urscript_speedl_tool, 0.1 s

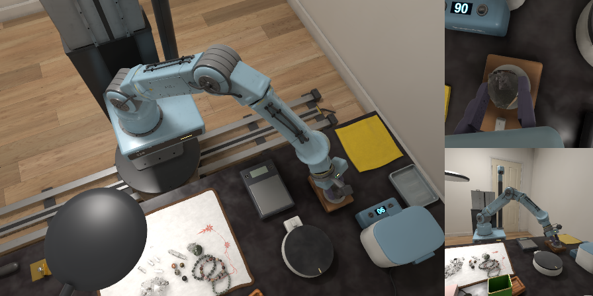R 330 920 277, 45 77 -45, -72 1 -70, 40. Camera 970, 0 91 42, 100 0 0

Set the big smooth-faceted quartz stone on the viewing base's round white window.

speedl(in_tool([-0.012, -0.003, 0.010, 0.00, 0.00, 0.00]), a=5)
rq_move(147)
